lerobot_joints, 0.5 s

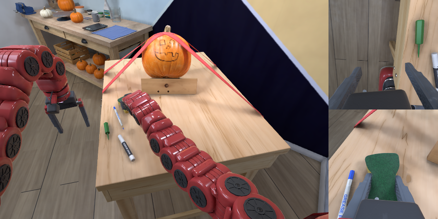R joints 15 24 -21 7 -22 -18 12, 873 20 921, 75 16 -64, 22 -98 1, 40. L joints 44 36 -25 5 16 -40 22, 671 209 1013, 0 0 -100, 16 -99 0, 80. Torso joints 611. Camera 168 -17 1486, 73 -16 -66, -21 -98 0
{"right_j1.pos": 15.3, "right_j2.pos": 24.4, "right_j3.pos": -21.0, "right_j4.pos": 6.5, "right_j5.pos": -21.6, "right_j6.pos": -17.8, "right_j7.pos": 12.3, "right_grip.pos": 50, "left_j1.pos": 44.2, "left_j2.pos": 36.1, "left_j3.pos": -25.3, "left_j4.pos": 4.5, "left_j5.pos": 16.0, "left_j6.pos": -39.7, "left_j7.pos": 21.7, "left_grip.pos": 100, "t1.pos": 611.4}

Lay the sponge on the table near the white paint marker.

{"right_j1.pos": 20.4, "right_j2.pos": 23.7, "right_j3.pos": -21.8, "right_j4.pos": 7.1, "right_j5.pos": -19.1, "right_j6.pos": -18.1, "right_j7.pos": 6.9, "right_grip.pos": 47, "left_j1.pos": 43.9, "left_j2.pos": 36.2, "left_j3.pos": -25.1, "left_j4.pos": 4.4, "left_j5.pos": 16.0, "left_j6.pos": -39.6, "left_j7.pos": 21.6, "left_grip.pos": 100, "t1.pos": 611.3}
